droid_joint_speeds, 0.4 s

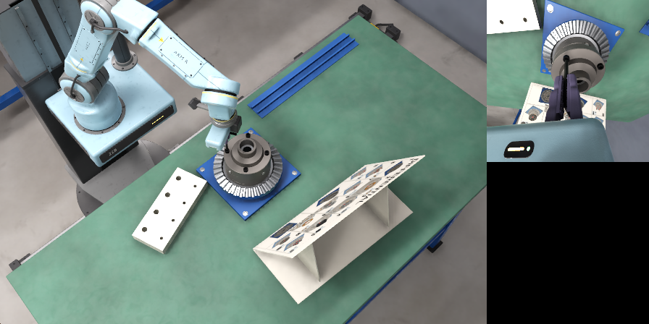R joints -26 22 -9 97 -156 -72 -173, 521 162 197, 0 0 -100, -48 88 0, 5. Torso joints 490. Base. Camera 1176 -290 1453, -39 30 -87, 66 75 -4

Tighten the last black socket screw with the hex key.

[0.00, 0.01, 0.00, 0.02, -0.01, 0.03, -0.01, 1.00, 0.000, 0.000, 0.000, 0.000]
